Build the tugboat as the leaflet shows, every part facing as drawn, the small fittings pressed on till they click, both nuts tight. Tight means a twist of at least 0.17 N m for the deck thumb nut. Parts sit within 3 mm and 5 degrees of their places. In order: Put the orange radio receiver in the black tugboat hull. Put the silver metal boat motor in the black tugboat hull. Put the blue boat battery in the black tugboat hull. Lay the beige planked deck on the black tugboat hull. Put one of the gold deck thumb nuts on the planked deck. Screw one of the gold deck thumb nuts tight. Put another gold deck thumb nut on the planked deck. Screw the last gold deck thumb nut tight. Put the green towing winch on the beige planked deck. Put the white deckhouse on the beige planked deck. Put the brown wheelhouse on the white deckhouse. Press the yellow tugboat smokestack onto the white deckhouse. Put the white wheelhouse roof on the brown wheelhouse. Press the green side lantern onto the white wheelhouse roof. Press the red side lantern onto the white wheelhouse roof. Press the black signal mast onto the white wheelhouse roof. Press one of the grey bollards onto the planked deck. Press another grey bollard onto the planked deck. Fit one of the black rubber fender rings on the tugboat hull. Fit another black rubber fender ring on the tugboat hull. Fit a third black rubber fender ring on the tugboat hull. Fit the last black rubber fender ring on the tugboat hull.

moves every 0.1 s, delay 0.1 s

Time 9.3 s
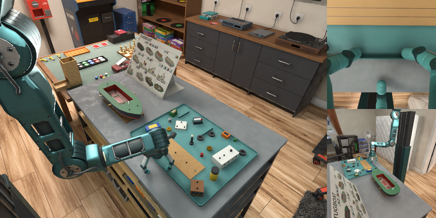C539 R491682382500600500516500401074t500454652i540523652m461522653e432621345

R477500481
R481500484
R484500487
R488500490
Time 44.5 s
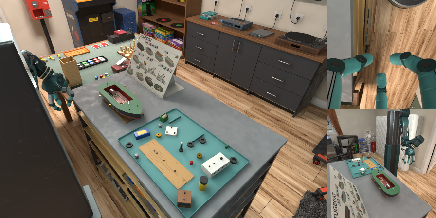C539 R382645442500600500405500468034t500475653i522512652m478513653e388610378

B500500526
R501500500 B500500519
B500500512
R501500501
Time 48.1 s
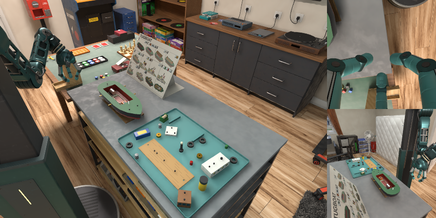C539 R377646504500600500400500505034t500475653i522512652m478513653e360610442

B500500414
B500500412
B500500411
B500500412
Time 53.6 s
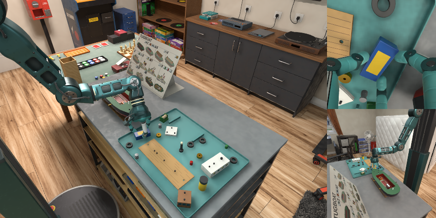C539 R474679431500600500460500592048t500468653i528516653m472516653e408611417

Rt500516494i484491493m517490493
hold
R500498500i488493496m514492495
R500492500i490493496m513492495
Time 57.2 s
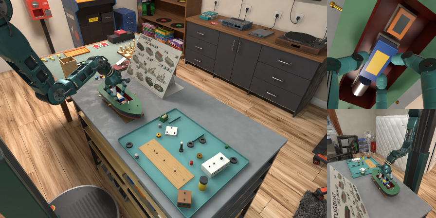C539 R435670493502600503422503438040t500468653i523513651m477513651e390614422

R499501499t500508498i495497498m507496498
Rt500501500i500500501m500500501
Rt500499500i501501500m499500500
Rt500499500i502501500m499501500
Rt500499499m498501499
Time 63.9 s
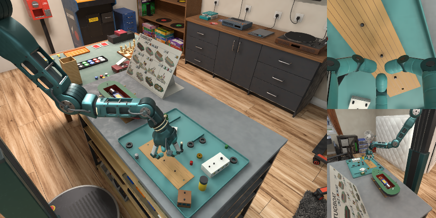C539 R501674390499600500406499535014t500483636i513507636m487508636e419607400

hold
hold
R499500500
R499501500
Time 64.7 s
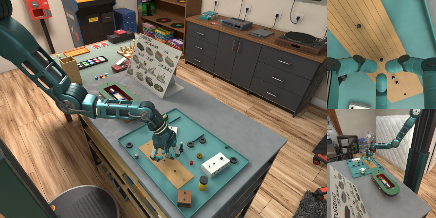C539 R500680390500600500407500536015t500484636i514508637m486508636e420607400

R499517500
R499512500
hold
R500502500
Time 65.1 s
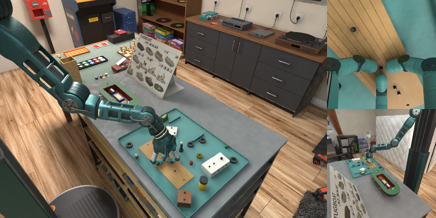C539 R500685390499600499407499536015t500484636i514508637m486508636e422606400

R500500500
Rt500503500i497498500m502499500
Rt500505500i495497500m504498500
Rt500505500
Rt500505500i495497500m504498500
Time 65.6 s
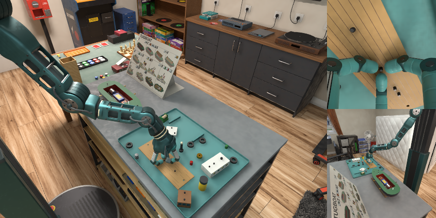C539 R500685390499600499407499536011t500486636i512507637m488507636e422606400

Rt500504500i495497500m504498500
Rt500505500i495497500m504498500
Rt500499500i500500499m504498500
Rt500502498i497498497m502499498
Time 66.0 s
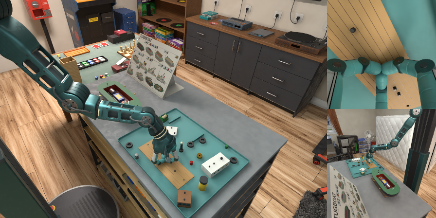C539 R500685390499600499407500536002t500491637i507504638m492505637e422606400

Rt500503497i494497495m504497496
hold
hold
Ri495497497
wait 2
R500493500
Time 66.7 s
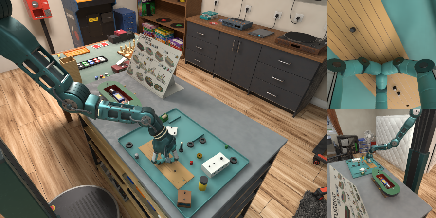C539 R500685390499600499407500536001t500491636i507504637m492504636e422606400

R500483500
R501467501i495497496
R498454504t500504497m505497496
R489454518i494496495
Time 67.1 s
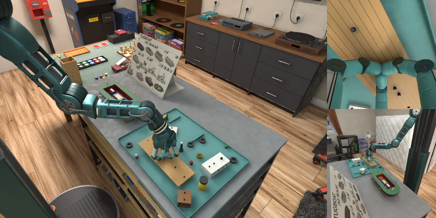C539 R500675391500600499407500536001t500491636i507504637m492504636e419607400

R479463533t500505497m506496495
R470476546t500506496i492495494m507496494
R466486553i492495493
R465492555i491494492m508495493
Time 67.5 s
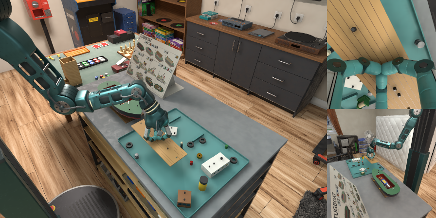C539 R491662405500600499407500536000t500491636i507504637m492504636e411611404

R466493555t500507495m509495493
R466493554i490494491m509494492
R465493555
R465493555
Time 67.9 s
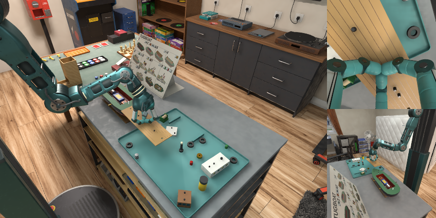C539 R475658431500600499407500536000t500491636i507504637m492504636e400614411

R465493555
R465493555
R465493556500500500500
R466493556
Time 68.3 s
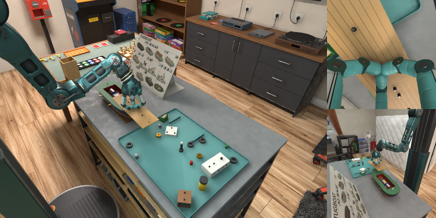C539 R463656451500600499407500536000t500491636i507504637m492504636e397614416

R466492555
R466492555
R465492555
R465492555
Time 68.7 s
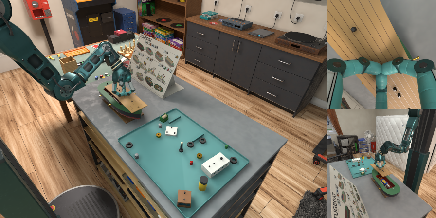C539 R449653474500600499407501536000t500491637i507504637m492505636e397612426

R467495552501500500500
R473508542
R481522529
R491526515
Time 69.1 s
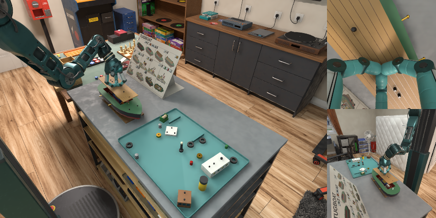C539 R436654493501600499407501536000t500491637i506504637m492505636e395607439

R497520505
R500511499
hold
hold
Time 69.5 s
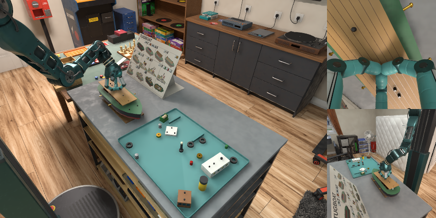C539 R435661496500600499407501536000t500491637i506504637m492505636e395606441

hold
R500501501498501498500
R500502501497501497500
R500503502496501497500
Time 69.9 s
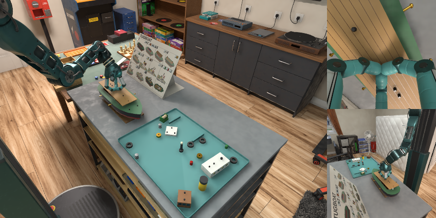C539 R435661496502600497407503537000t500491637i506504637m492505636e394606442

R500505501497500497500t500508494i491494492m510494492
R500507500
R500509499
R500510499
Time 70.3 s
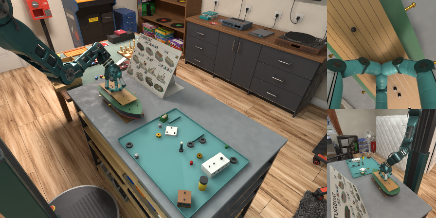C539 R435664496505600495407507537000t500491636i507504637m492505636e394605443

R500509500
hold
hold
hold
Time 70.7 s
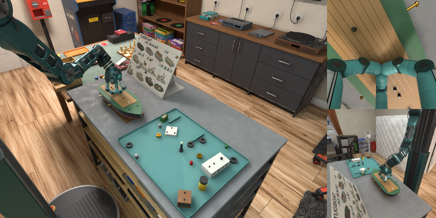C539 R435667496505600495407507537000t500491636i507504637m492505636e394605443

R500501500t500506496i493495495m507495494
Rt500502498i497498498m503498498
Rt500499500i501500500m499500500
Rt500498500i501501500m499501500
Rt500497500i502501500m498501500
R500500500t500497500i503502500m497502500
Rt500495500i506504500m495503500
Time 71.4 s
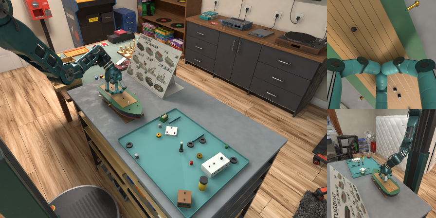C539 R435667496505600495407507537005t500488636i508505637m490506636e394605443

hold
Rt500497500
hold
R500499500
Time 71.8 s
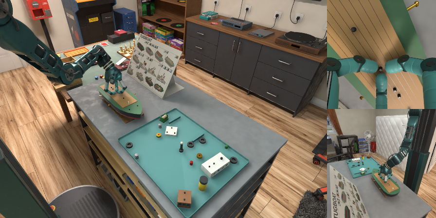C539 R435667496505600495407507537014t500484636i513508637m486508636e394605443

R500493500
R500486500
R500482500
R500483500
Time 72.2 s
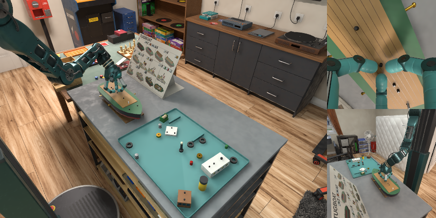C539 R435663496505600495407507537015t500484636i514508637m486508636e394605443

R500489500
hold
hold
hold
Rt500497503i503502503m497502503
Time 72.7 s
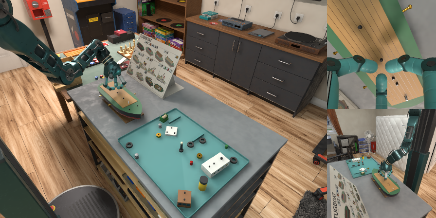C539 R435659496505600495407507537015t500484636i514508637m486508636e394605443

Rt500483512i515509512m485509512
Rt500458518i536521518m464521518
Rt500444514i546527514m454527515
Rt500453505i542524505m458524505
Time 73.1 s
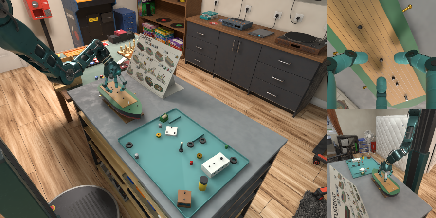C539 R435659496505600495407507537087t500446655i544526655m456526655e394605443

Rt500470498i529517498m471517498
hold
Rt500494498
hold
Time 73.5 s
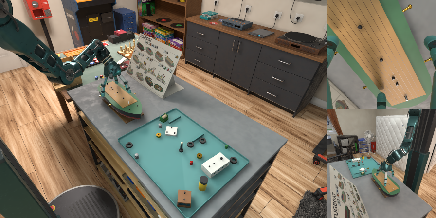C539 R435659496505600495407507537148t500417653i572542653m428542653e394605443

hold
R500491500
R501481499500501500500t500505500i498499499m503499499
R505473495500502500500t500511500i493496499m507496499
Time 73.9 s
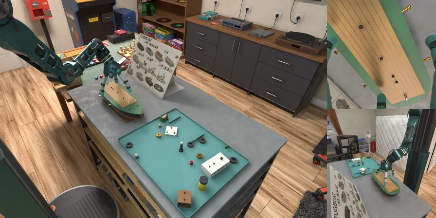C539 R435657496505600495407507537148t500416652i573542653m427542653e394605443

R511472488500503501500t500513500i490494500m510494500
R520484478500504501500t500510500i490494500m510494500
R527498470500504501500t500506500i490494500m511494500
R530507465500504501500t500505500i490495500m510494500
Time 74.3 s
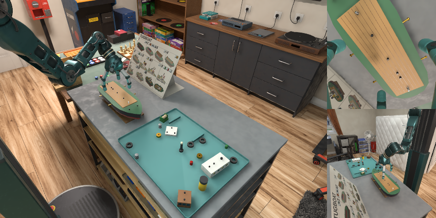C539 R442649488504600495409505542123t500430653i561535653m440535653e397606439

R531508465501504500500t500504500i490495500m510494500
R531508465501504500500t500506500i490494500m510494500
R531508465500504500500t500507500i490494500m510494500
R530508465500504500500t500508500i490494500m510494500
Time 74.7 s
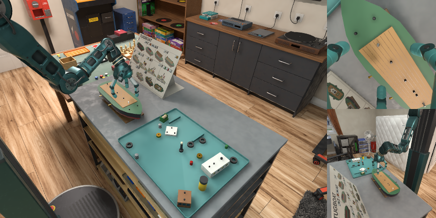C539 R453652475503600496412504547103t500436653i550529653m450529652e400609433

R530508466501504500500t500508500i490494500m510494500
R531508465501505500500t500508500i490494500m510494500
R531508465500504500500t500509500i490494500m510494500
R531508465500504500500t500508500i489494500m510494500
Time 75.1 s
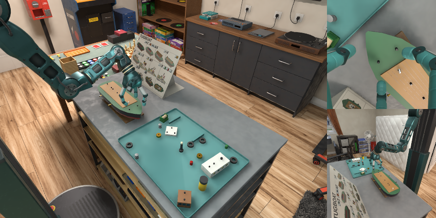C539 R466655460501600497415503552078t500446653i539522653m462522653e403610426

R530508466500504500500t500511500i489494500m511494500
R531507466501504500500t500512500i489494500m511494500
R531507465501504500500t500512500i494496500m509495500
R530507465500504500500t500513500i495497500m505497500
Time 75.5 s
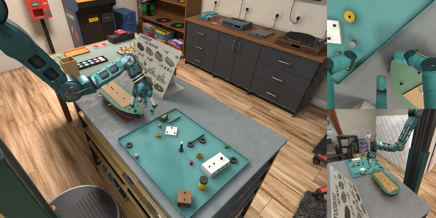C539 R479658445500600498418501557051t500459653i526515653m474515653e408610422

R530508466500504500500t500513500i496498500m503498500
R529510468500504499500t500502499i496498499m503498499
R525514471501504499500t500504498i491495497m508495497
R517522481501504500500t500504500i499500500m501500500
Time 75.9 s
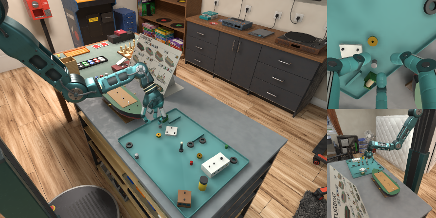C539 R491663431500600498421501561036t500470652i522512652m479512652e415608418

R508529490500504500500t500507499i495497498m504498498
R502527497500503500500t500509497i491495496m508495496
R500520499t500501501i503502501m497502501
R500510500
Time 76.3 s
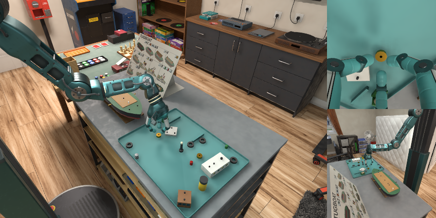C539 R494673427499600500424499565019t500478650i514508649m486508649e420606417

hold
hold
R500506501500500499500
R501512502
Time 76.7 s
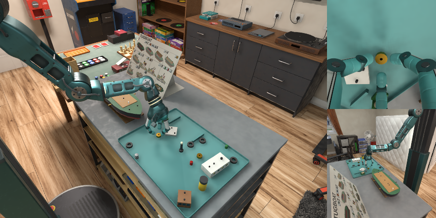C539 R494676427500600500424500565032t500475653i521512653m479512652e420605417

R500515502500500499500
R500514501
R500510500
hold
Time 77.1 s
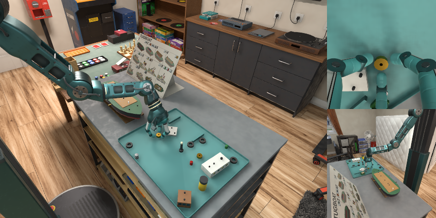C539 R494681428500600500424501565033t500475653i522512653m479512652e421605418

hold
Rt500504500i497499500m502499500
Rt500506500i496497500m504498500
Rt500506500
Rt500506500i495497500m504498500
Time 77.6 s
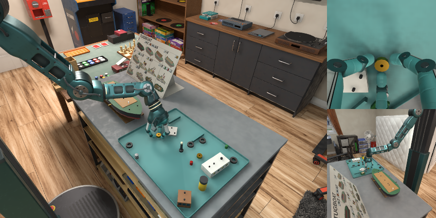C539 R494681428501600500424501565028t500478653i520511653m480512652e421605418

Ri495497500m504498500
Rt500501499i499500499m504498500
Rt500504498i496497498m503498499
Rt500509495i490494494m509495495
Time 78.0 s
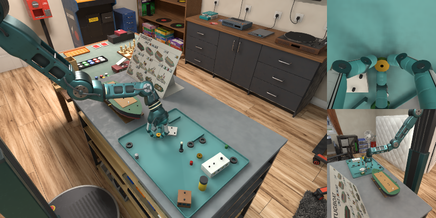C539 R494681428501600500424501565021t500482653i517510653m483510653e421605418

Rt500512495i487492494m511494494
hold
Rt500510496
hold
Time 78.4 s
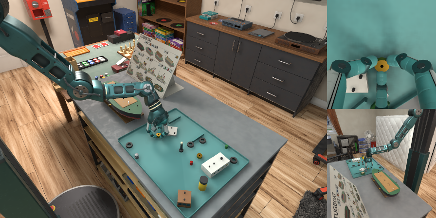C539 R494681428501600500424501565019t500483652i516509652m484509652e421605418

hold
R500491500
R500480500500498500500
R499463501500491500500
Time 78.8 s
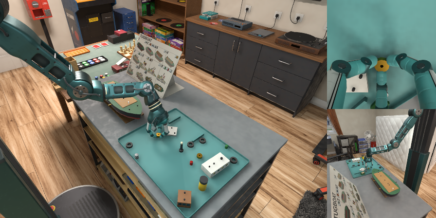C539 R494680428501600500424501565019t500483653i516509652m484509652e421605417

R496451505500482500500
R483455519500476500500t500511495i488492493m511493494
R469467536500473501500t500512495i486491493m513492493
R459480547500473501500t500513494i485490492m514492492
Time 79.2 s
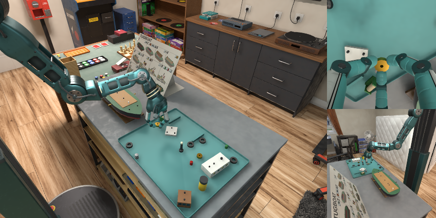C539 R490662433501600500410501543019t500483653i516509652m484509652e411610416

R456488551500475501500t500514493i484490491m515491491
R454493553500476501500i484490491
R454494553500475501500i484490491
R455493552501475501500
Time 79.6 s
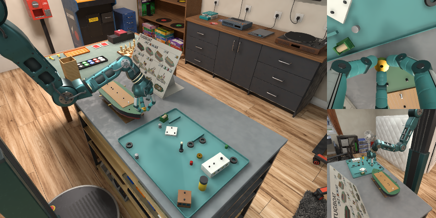C539 R475657451501600500401501513018t500483653i516509652m485509652e403612418

R455493552501476501500
R455493552500476501500
R455493553500475501500
R455492553501475501500
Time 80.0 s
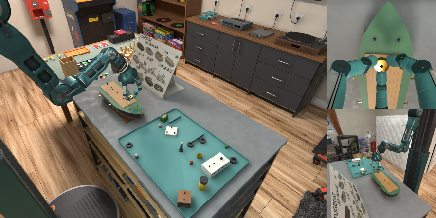C539 R454653475501600499404500474018t500483653i516509652m485509652e396613423

R455492553501476501500
R455493552501476501500
R456493552501476500500
R455492551501476500500i485490491m514491492
